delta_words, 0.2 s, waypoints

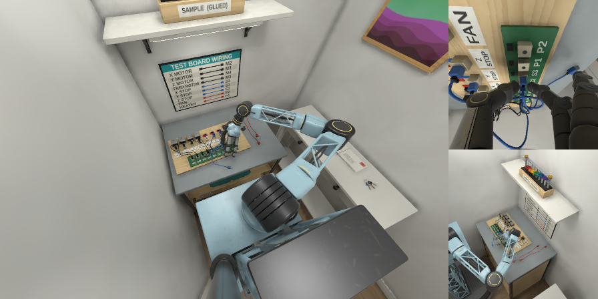R -2 834 577, -43 86 -28, 40 -10 -91, 13, tips 0 -19 174, 30 104 173, 0 17 178, -30 98 175. Base. Camera 906, 0 84 54, 100 0 0

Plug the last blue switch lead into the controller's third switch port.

R right 11 up 21 away 6 open 8t500495500i500506496m500506500r500507496 B500500500
